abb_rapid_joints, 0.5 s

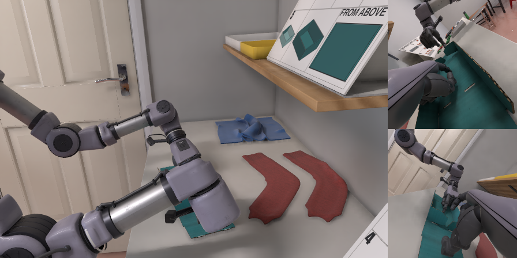R joints 32 14 79 80 -91 -67, 582 -169 58, 9 51 -86, 16 84 51, 43, tips 14 6 118, 24 85 120, 5 44 74, -11 40 66, -27 37 60. L joints 38 -12 67 36 -88 -81, 614 25 -3, 18 -18 -97, -1 98 -18, 0, tips 32 -78 95, 27 -114 119, 5 -40 64, -11 -37 58, -27 -36 55. Torso joints 363. Base. Camera 413 -789 490, 25 90 -35, 95 -29 -6
T_ROB_R: MoveAbsJ [32.2,14.5,78.8,79.9,-91.5,-67.2], vmax, fine, tool0;
T_ROB_R: g_MoveTo 42.9;
T_ROB_R: Set_thumb [14.4,6.4,118.3];
T_ROB_R: Set_index [24.1,84.7,119.7];
T_ROB_R: Set_middle [5.0,43.8,74.5];
T_ROB_R: Set_ring [-11.3,39.9,65.9];
T_ROB_R: Set_little [-27.0,37.2,59.8];
T_ROB_L: MoveAbsJ [37.9,-12.0,67.2,36.0,-88.4,-81.1], vmax, fine, tool0;
T_ROB_L: g_MoveTo 0.0;
T_ROB_L: Set_thumb [32.3,-78.0,94.6];
T_ROB_L: Set_index [26.9,-114.3,119.4];
T_ROB_L: Set_middle [5.0,-40.4,64.0];
T_ROB_L: Set_ring [-11.2,-37.5,58.2];
T_ROB_L: Set_little [-26.9,-36.2,54.5];
Set_torso [362.8];
Set_base [0.0,0.0,0.0];

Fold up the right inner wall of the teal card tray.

T_ROB_R: MoveAbsJ [30.3,15.8,81.2,70.4,-80.3,-63.5], vmax, fine, tool0;
T_ROB_R: g_MoveTo 40.9;
T_ROB_R: Set_thumb [15.2,8.0,118.5];
T_ROB_R: Set_index [24.1,85.0,119.7];
T_ROB_R: Set_middle [5.0,43.9,75.2];
T_ROB_R: Set_little [-26.7,36.5,60.4];
T_ROB_L: MoveAbsJ [37.0,-13.3,66.3,30.0,-87.5,-81.6], vmax, fine, tool0;
T_ROB_L: Set_thumb [32.3,-78.1,94.4];
T_ROB_L: Set_index [22.9,-78.0,125.7];
T_ROB_L: Set_middle [5.0,-40.1,64.3];
T_ROB_L: Set_little [-26.6,-36.3,54.6];
Set_torso [361.8];
Set_base [-0.1,0.0,0.0];
